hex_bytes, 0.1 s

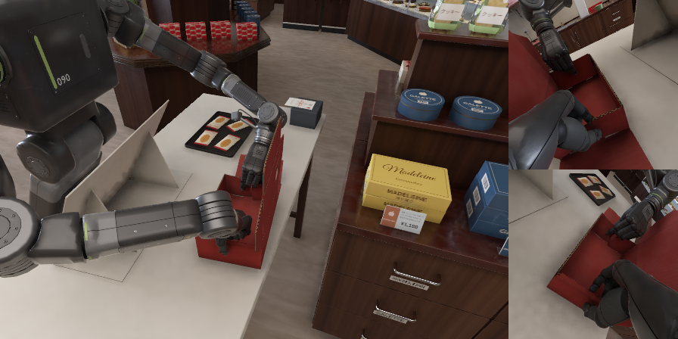R -62 610 476, -1 100 -7, 21 7 97, 8, tips 16 32 124, 17 66 123, 6 44 71, -10 41 64, -21 39 58. L -27 622 706, -25 97 -5, 19 10 98, 0, tips 14 -40 124, 16 -53 126, 6 -45 63, -11 -41 63, -20 -39 54. Base. Camera 1470, 0 62 78, 100 -1 0

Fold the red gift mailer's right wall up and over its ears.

8077FB807800800800FFF8138427D28167B77CB8008017ED800800800800800800800800800800800800FFF800800800800800800800800800800800800800800800800800800
